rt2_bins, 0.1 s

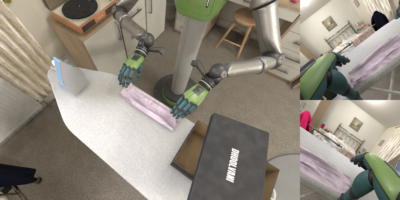R 572 -98 936, 58 7 -81, 82 -3 58, 96, tips 15 -12 123, 21 105 124, 4 106 125, -13 106 122, -28 104 102. L 580 171 933, 43 -19 -88, -85 24 -47, 96, tips 15 12 123, 21 -104 125, 4 -106 125, -13 -107 122, -28 -104 102. Camera 900 217 1588, -39 -25 -89, -51 86 -2

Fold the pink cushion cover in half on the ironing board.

0 125 129 125 131 122 123 0 128 128 128 128 128 128 128 128 128 128 128 128 128 128 128 128 127 127 123 120 135 0 128 128 128 128 128 128 128 128 128 128 128 128 128 128 128
